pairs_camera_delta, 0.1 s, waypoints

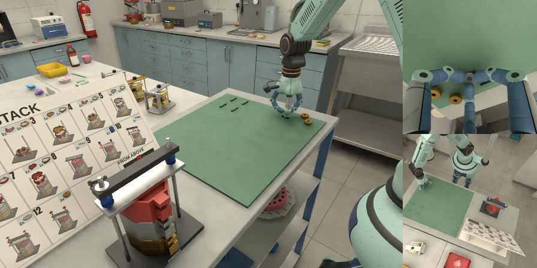R 313 -76 932, 5 84 54, 21 -53 82, 16, tips 0 -17 132, 14 8 133, -13 7 132. Base. Camera 476, -5 -84 -53

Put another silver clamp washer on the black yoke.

position x=-2 y=-7 z=-6 rotation rx=+0.0 ry=+0.1 rz=+0.1 grip=-14 thumb thumb_x=+0 thumb_y=+2 thumb_z=-2 index index_x=-2 index_y=-1 index_z=-2 middle middle_x=+3 middle_y=-2 middle_z=-2 | base forward=+0 left=+0 turn_left=+0.0
